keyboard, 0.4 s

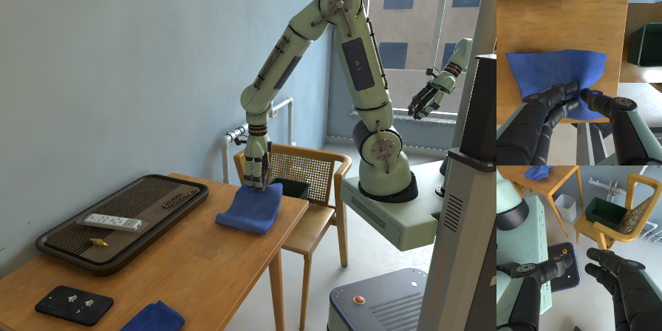R 644 412 1369, -59 80 -12, -5 11 99, 23, tips 0 -23 176, 15 22 178, -15 21 178. L 17 545 1073, 0 100 0, 43 0 90, 1, tips 0 13 177, 15 -11 178, -15 -11 178. Camera 1384, -1 41 91, 100 4 0

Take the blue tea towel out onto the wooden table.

R> x1 L> a9 r38 s17 i6 l3 x1 thumb 0 4 2 index 0 -2 1 middle 0 -2 0
